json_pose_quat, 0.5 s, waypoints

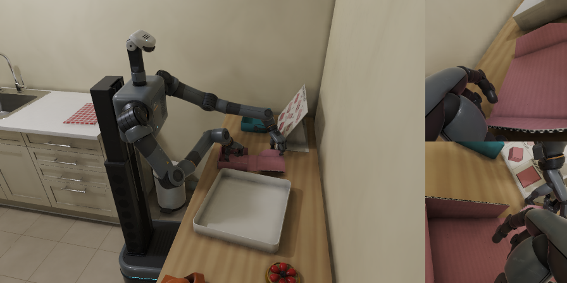R 485 95 892, -1 0 -100, 73 69 0, 44, tips 17 5 120, 27 87 122, 6 44 75, -13 40 66. L 735 195 867, 12 -17 -98, -58 79 -21, 28, tips 17 -16 107, 27 -77 109, 6 -44 75, -13 -40 67. Base. Camera 550 -1271 1851, -11 84 -53, 99 12 -3
{"right": {"position": [0.485, 0.095, 0.892], "rotation": [0.003, -0.396, -0.918, 0.001], "gripper": 0.044, "thumb": [0.017, 0.005, 0.120], "index": [0.027, 0.087, 0.122], "middle": [0.006, 0.044, 0.075], "ring": [-0.013, 0.040, 0.066]}, "left": {"position": [0.735, 0.195, 0.867], "rotation": [0.032, -0.311, 0.945, -0.100], "gripper": 0.028, "thumb": [0.017, -0.016, 0.107], "index": [0.027, -0.077, 0.109], "middle": [0.006, -0.044, 0.075], "ring": [-0.013, -0.040, 0.067]}, "base": [0.000, 0.000, 0.000]}

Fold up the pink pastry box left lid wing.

{"right": {"position": [0.485, 0.095, 0.850], "middle": [0.006, 0.043, 0.075]}, "left": {"position": [0.735, 0.196, 0.867], "middle": [0.006, -0.044, 0.076]}}
